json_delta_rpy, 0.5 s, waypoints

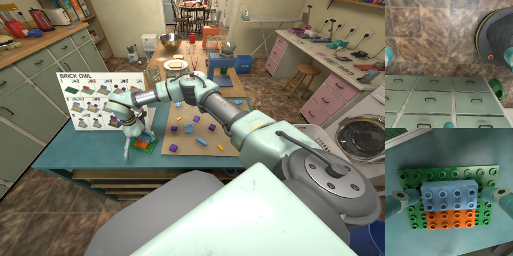R 533 -13 890, -3 -2 -100, -99 -15 3, 124, tips 0 -48 145, 46 26 147, -95 55 130. L 359 429 1095, 0 0 -100, 0 -100 0, 142, tips 0 82 147, 71 -41 147, -71 -41 147. Base. Head -32 50. Camera 91 -38 1432, 54 -34 -77, -53 -85 0

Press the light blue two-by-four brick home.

{"right": {"position": {"x": 0.6, "y": -2.8, "z": 18.0}, "thumb": {"thumb_x": 0.0, "thumb_y": -0.4, "thumb_z": 0.1}, "index": {"index_x": -0.4, "index_y": 0.2, "index_z": 0.4}, "middle": {"middle_x": -0.1, "middle_y": 0.0, "middle_z": -0.1}}, "left": {"position": {"x": -0.1, "y": -0.8, "z": 0.3}, "rotation": {"roll": 0.1, "pitch": 0.0, "yaw": 0.0}}, "head": {"pan": 0.1, "tilt": 0.0}}
